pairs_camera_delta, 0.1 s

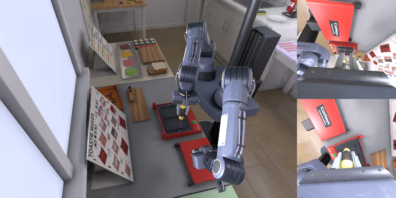R 167 64 914, 1 74 67, -100 -4 6, 29. L 203 219 762, -13 4 99, -98 14 -14, 18. Base. Camera 1691, -1 -73 -69

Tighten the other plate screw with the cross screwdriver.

R: position x=+0 y=+4 z=+3 rotation rx=+0.5 ry=+11.3 rz=+10.6 grip=-29 | L: position x=+0 y=+0 z=+0 | base forward=+0 left=+0 turn_left=+0.0
